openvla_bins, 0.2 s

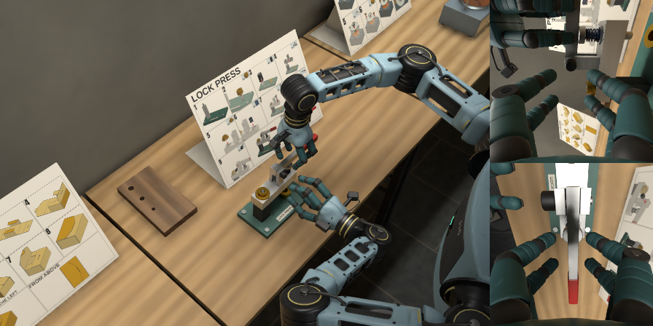R 123 -18 1287, 0 63 78, -74 -52 43, 34, tips 19 -25 131, 19 24 131, -19 25 131, -19 -25 131. L 130 68 1227, -74 -53 41, -1 63 78, 34, tips 19 25 131, 19 -25 131, -19 -25 131, -19 25 131. Base. Camera 1156, 0 -63 -78

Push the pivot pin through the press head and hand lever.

128 128 128 128 128 128 77 128 128 128 128 128 128 128 128 128 128 128 128 128 128 128 128 128 128 77 128 128 128 128 128 128 128 128 128 128 128 128 128 128 128
